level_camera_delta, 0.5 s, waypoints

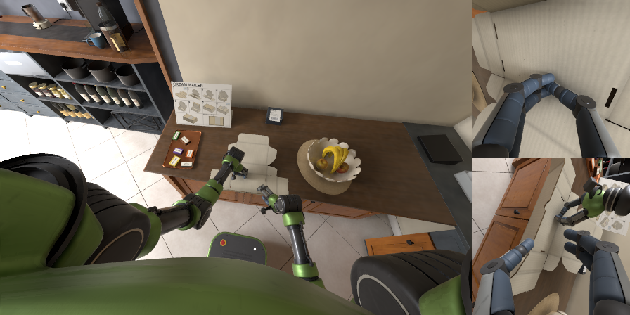R 138 825 274, -43 63 65, -35 -78 52, 47, tips 0 -36 146, 12 28 146, -12 28 147. L 49 924 421, 50 86 -9, -85 50 16, 0, tips 0 -2 142, 12 -4 145, -12 -4 146. Base. Camera 939, 0 86 51, 100 0 0

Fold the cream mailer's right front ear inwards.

R533518471494451493493t500506499i500501500m500500500 L500508498500500501500t500501501i500503499m500503500 B500500500
